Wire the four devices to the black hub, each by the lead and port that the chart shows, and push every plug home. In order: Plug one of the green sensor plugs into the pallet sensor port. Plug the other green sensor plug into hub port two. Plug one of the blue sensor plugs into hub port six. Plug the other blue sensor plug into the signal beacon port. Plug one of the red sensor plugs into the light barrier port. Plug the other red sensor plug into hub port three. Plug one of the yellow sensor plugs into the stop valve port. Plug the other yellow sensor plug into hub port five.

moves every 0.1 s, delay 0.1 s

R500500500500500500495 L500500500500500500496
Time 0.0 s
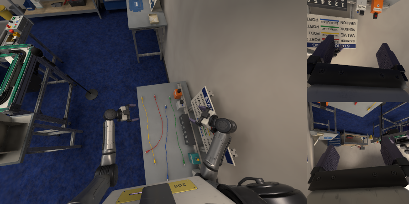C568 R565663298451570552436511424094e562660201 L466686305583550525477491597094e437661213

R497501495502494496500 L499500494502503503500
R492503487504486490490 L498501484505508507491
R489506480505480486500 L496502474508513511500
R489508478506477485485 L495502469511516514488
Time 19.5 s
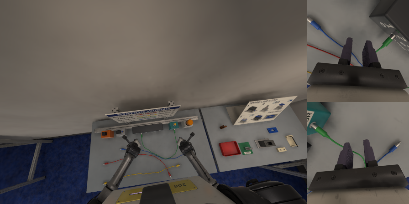C568 R561737256517595527585500448026e584650182 L454736252481594527580499560026e430657175

R518503479500527500500 L475504487500479500500
R518504480500527500500 L475505487499479500500
R518506480500527500500 L476505487499478500500
R517506481500527499500 L476506487500478501500
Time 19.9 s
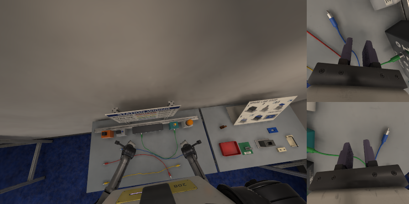C568 R569738248525595519558501419026e575649174 L443738247474595519558500581026e433655170

R516507480500526499500e480499495 L477508487500479501500e506499496
R516509481500526500500e483500497 L477509488500479500500
R517510482500527500500e483501500 L477510488500479500500
R515510482499527500500 L479511488500479500500
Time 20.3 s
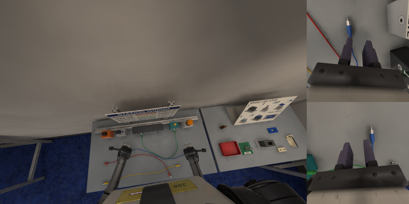C568 R576741240531595508523501403026e566648171 L434741242469595510530500595026e436655168

R513510483499525500500 L482510490500482500500
R511509486500520500500 L487508494500487500500
R507505493500512500500 L494504496500493500500
hold
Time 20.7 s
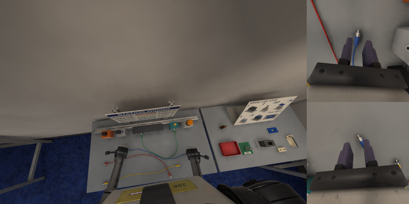C568 R581746233531595497490500400026e559649172 L427745238468595503507500600026e439656169

R500500500
L499500500
hold
hold
R498505499500490500500 L501507501
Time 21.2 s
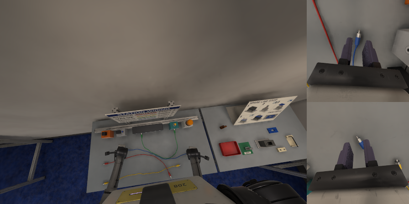C568 R581746233531595496489500401026e559649173 L427746237468595502506500600026e439656169

R495511497500481500500 L502514501
R494514496500476500500e519498497 L503518501
R493514497501476500500e520498499 L502517501
R495515497500481500500e514500502 L501516501
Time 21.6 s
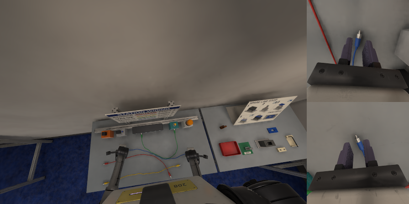C568 R580749232531595503511500401026e563649172 L427750238468595502506500600026e440657172

R496516497500488500500 L501514500
R498516499500494500500 L500512500
R499514500500498501474 L500510500500500500474
R500509500 L500506500
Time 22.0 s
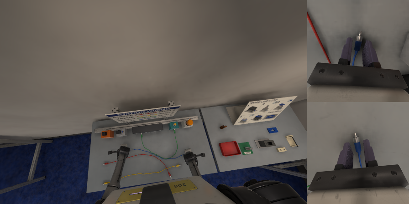C568 R578756231530595510531500405026e567650174 L428756238468595502506500600026e441658176

R500503500500500500500
hold
hold
R500500500
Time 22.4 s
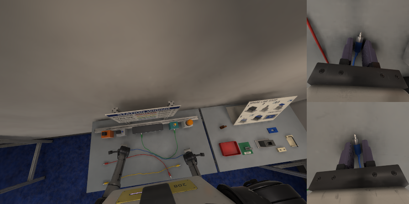C568 R578758231530595510531500405017e567650176 L428758238467595502506500600019e441658177

hold
hold
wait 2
R498490500500497500500 L501490500500502500500
R497480499500492500500 L504478500500505500500
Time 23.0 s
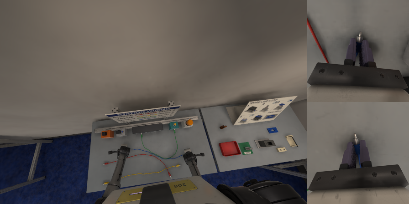C568 R578758231530595510531500405012e566650176 L428758238467595502506500600012e441658177

R495474498500485500500 L511468500500512500500e491492477
R492473499500478500500 L521465502500519500500
R492476503500475500500e530486487 L536471506500523500500
R495481508500474500500 L550480510499525500500
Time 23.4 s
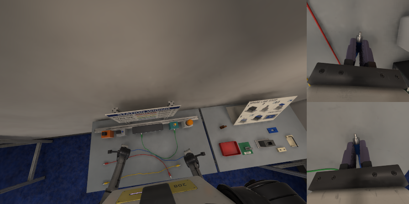C568 R576748231527595515550500413012e572645168 L432746239468594508522500597012e438655169

R500485516500474500500 L560490514500525500500
R502489523500474501500 L562496515500525500500e513505511
R505493529500474501500 L563499514500525499500e513506515
R507496533500474500500 L563499515500526499500e514506517
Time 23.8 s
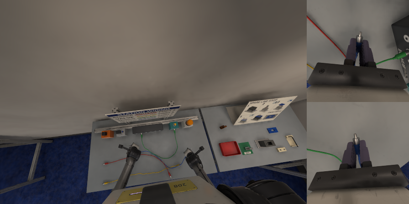C569 R574742236520595524578500438012e587642169 L455741243472594518555500583012e443656169

R507497535500474500500 L564499515500526499500e517506520
R507498534500475500500 L563499514500526500500e519506522
R507499533500475501500 L562498514500525500500e520505524
R507500532500474501500 L562499514500525500500e521505526
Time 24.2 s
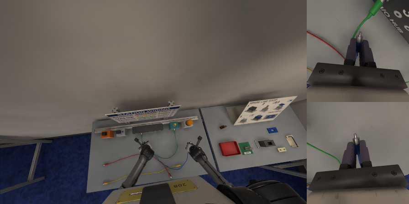C568 R577740250510595530596499471012e603643183 L481740250481595527582500557012e449658177

R506501532500474500500 L561500515500525499500e522504529
R504503532500476500500 L557501517500524499500
R502505532500484500500 L542504522499519500500
R501508532 L526509527499511500500
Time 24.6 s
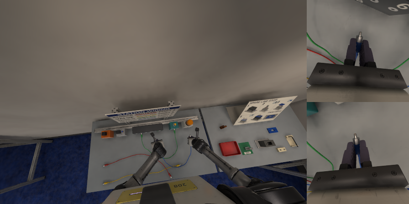C568 R579741264498595532600500508012e616641201 L507740256492594532597500524012e459660189

R498509527 L510510526500505499500
R497508521 L502509521
R499505511500499500500 L499506511
L500502505500500500500
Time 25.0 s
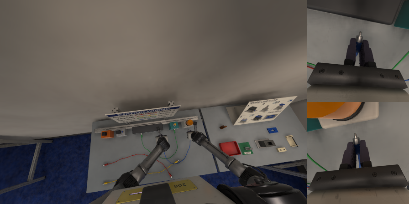C568 R579744275496595531599500513012e614644212 L513744266496595532599500514012e464660202

R501500499500500500500 L500500499
hold
hold
hold
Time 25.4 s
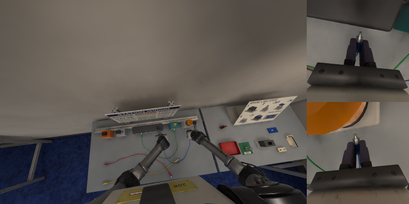C568 R579745276496595531599500514012e614644213 L513744267496595532599500513012e465659203

hold
hold
hold
R500500504 L500500504
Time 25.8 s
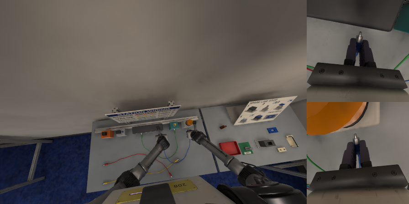C568 R579745276496595531599500514012e614644213 L513744267496595532599500514012e465659203

R499500507 L499500507
R498500509 L499500509
R498500507 L499500507
R499499507 L499499507
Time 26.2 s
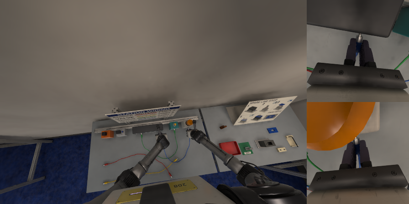C568 R579745278496595531599500514012e613645214 L513745269496595532599500513012e465659205

R499499508 L499499508
R499498512502500500500 L498498511502500501500e497500509
R498498516 L498497515e495500513
R498497521503500501500 L497497520503500500500e494500515
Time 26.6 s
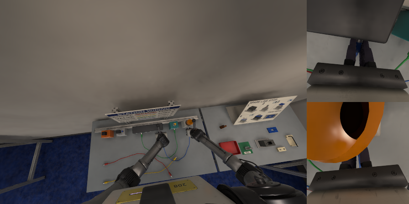C569 R578745280496595531599500514012e613645216 L513745271495595532599500514012e465659207

R497496524 L497496524504500500500e495500515
R498496522 L497496522
L497496520
hold
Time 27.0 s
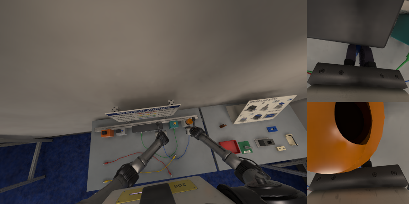C569 R578745282496595530599500514012e613645219 L512744273495595532599500513012e463659212

R498496521505500500500
hold
hold
hold
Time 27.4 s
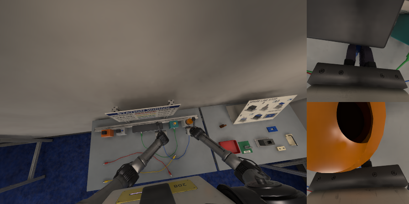C569 R578745282496595531599500514012e612645219 L512744273496595532599500513012e463659212

hold
R499497513503500501500 L498497513502500500500
R500498506501500501500 L499498506501500500500
R500499501 L500499501
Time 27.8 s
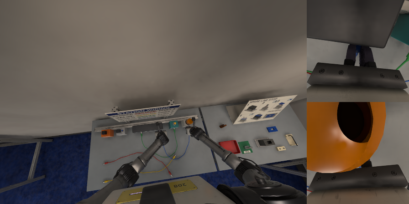C569 R578745282496595531599500514012e613645218 L512744273496595532599500513012e463659211

R501500498500500500500 L500500498501500500500
L500500498500500500500
R500500497
hold
